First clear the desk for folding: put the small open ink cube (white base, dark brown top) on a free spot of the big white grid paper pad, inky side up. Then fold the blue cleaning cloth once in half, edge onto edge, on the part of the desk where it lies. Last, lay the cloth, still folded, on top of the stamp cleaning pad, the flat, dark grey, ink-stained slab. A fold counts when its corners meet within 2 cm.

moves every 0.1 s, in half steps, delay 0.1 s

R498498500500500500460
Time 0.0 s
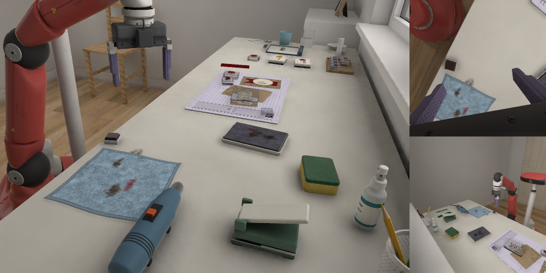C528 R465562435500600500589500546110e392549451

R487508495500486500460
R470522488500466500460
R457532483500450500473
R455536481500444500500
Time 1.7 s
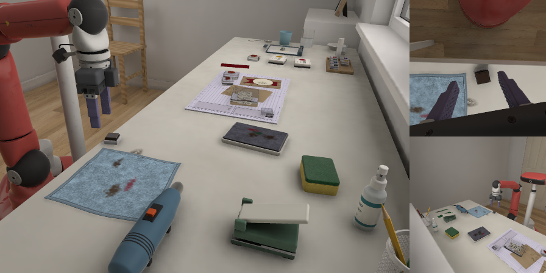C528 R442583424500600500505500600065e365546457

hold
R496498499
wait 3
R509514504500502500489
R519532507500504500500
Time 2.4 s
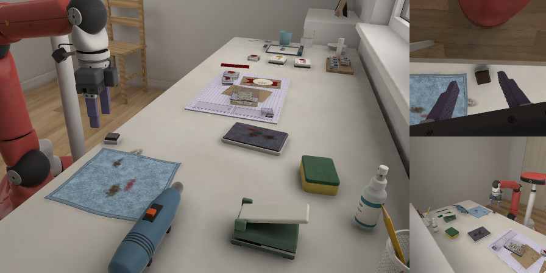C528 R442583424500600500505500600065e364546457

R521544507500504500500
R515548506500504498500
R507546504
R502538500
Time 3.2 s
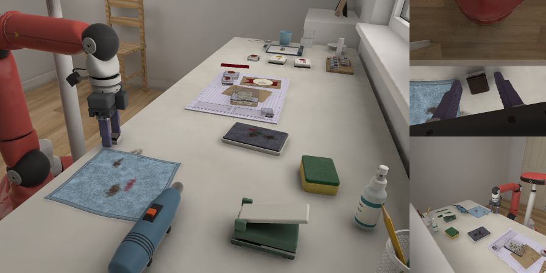C528 R446597425500600500508500600054e365546457

hold
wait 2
R498500500500500500460
R498500500500500500460
R498498500500500500460
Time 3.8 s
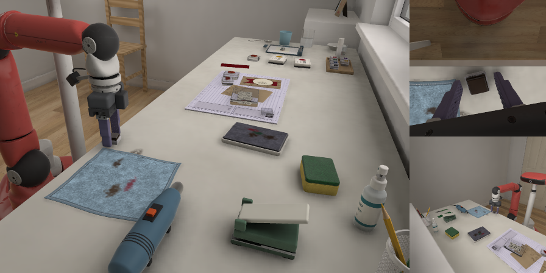C528 R446597425500600500508500600046e365546457

R500498500500500500466
hold
hold
hold
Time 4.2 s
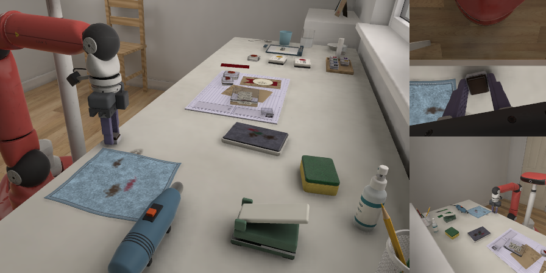C528 R446597425500600500508500600032e366546457

hold
R498494500
R498482500e499482498
R498464500e499464498
R498452500e500454498
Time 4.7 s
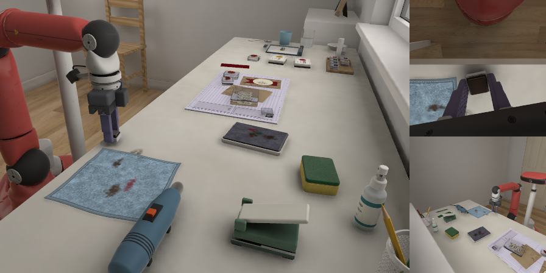C528 R446594425500600500508500600032e365545457

R498446500e500456498
R498450500e500458500
R498458500e500458500
R498470500e500458500
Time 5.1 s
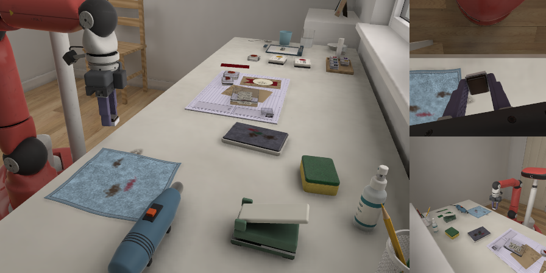C528 R446583425500600500508500600032e365536456

hold
hold
hold
hold
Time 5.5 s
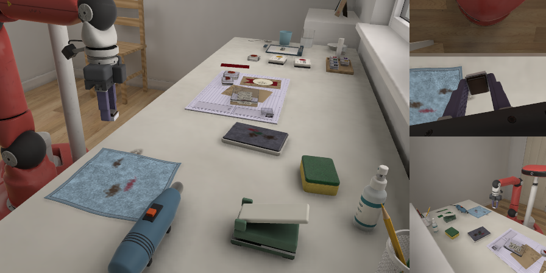C528 R446581425500600500508500600032e365530456

hold
R519494523
R539490549
R553490567500498500500
R558492572500494500500
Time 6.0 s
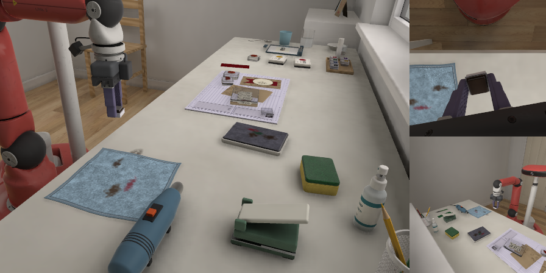C528 R450580430500600500508500600032e368530456

R564494576500492498500
R568498581500490498500
R568500583500488498500
R568500583502488500500
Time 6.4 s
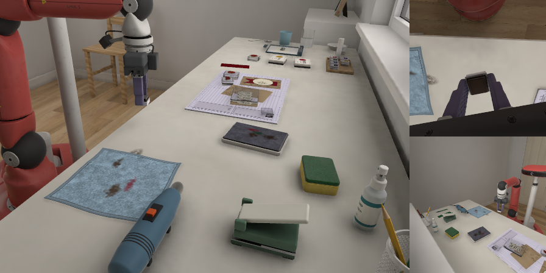C528 R464579446500600500503500600032e377531455

R568498581502488500500
R568498581500488498500
R568498583500488498500
R566498582500490498500
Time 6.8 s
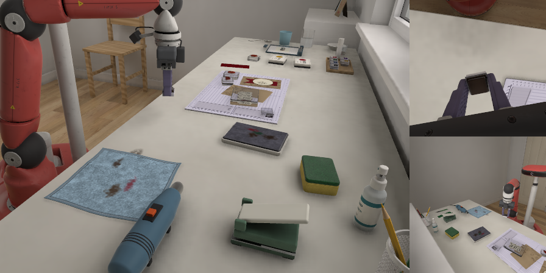C528 R479579464500600500494500600032e393533455

R567500580500490500500
R568500581500488498500
R567504580500488498500
R563508578500490500500
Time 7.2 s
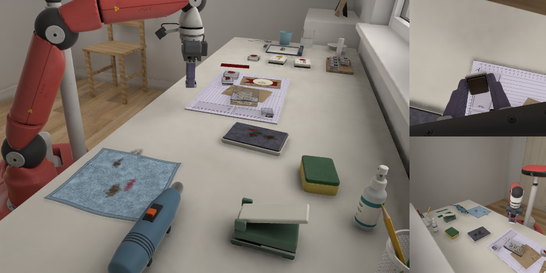C528 R493579482500600500485500599032e411539459

R555524567500492500500
R544542554502494499500
R530550538500496498500
R520554526
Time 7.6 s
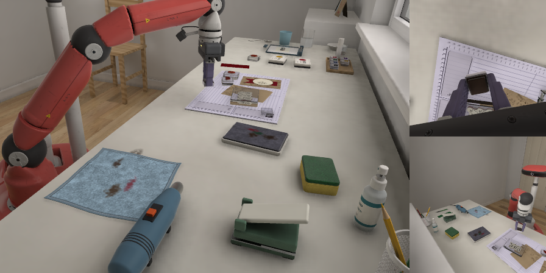C528 R505584497500600500479500598032e427549467

R512550517
R508540508
R503520503
R500506500
